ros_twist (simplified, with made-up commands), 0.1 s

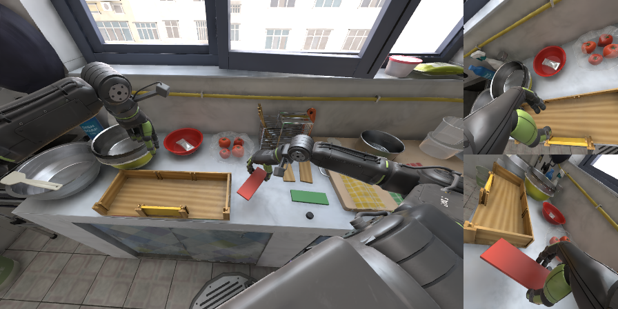R 408 -299 105, 3 2 -100, 87 49 4, 51, tips 16 8 124, 24 74 125, 6 73 125, -10 43 56, -22 42 51. L 538 40 270, -31 1 -95, -95 4 31, 33, tips 15 -23 124, 24 -71 125, 6 -71 125, -10 -40 66, -21 -39 60. Base. Head -25 45. Camera 96 -37 611, 64 -30 -71, -42 -91 0

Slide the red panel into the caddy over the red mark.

right_twist: {linear: {x: 0.078, y: 0.087, z: 0.054}, angular: {x: 0.07, y: -0.21, z: -0.33}}
right_gripper: {position: 0.036}
right_thumb: {thumb_x: 0.000, thumb_y: 0.000, thumb_z: 0.000}
right_index: {index_x: 0.000, index_y: 0.000, index_z: 0.000}
right_middle: {middle_x: 0.000, middle_y: 0.000, middle_z: 0.000}
right_ring: {ring_x: 0.000, ring_y: 0.000, ring_z: 0.000}
right_little: {little_x: 0.000, little_y: 0.000, little_z: 0.000}
left_twist: {linear: {x: 0.000, y: 0.000, z: 0.000}, angular: {x: 0.00, y: 0.00, z: 0.00}}
left_gripper: {position: 0.034}
left_thumb: {thumb_x: 0.000, thumb_y: 0.000, thumb_z: 0.000}
left_index: {index_x: 0.000, index_y: 0.000, index_z: 0.000}
left_middle: {middle_x: 0.000, middle_y: 0.000, middle_z: 0.000}
left_ring: {ring_x: 0.000, ring_y: 0.000, ring_z: 0.000}
left_little: {little_x: 0.000, little_y: 0.000, little_z: 0.000}
cmd_vel: {linear: {x: 0.000, y: 0.000}, angular: {z: 0.00}}
head: {pan: 0.00, tilt: 0.00}
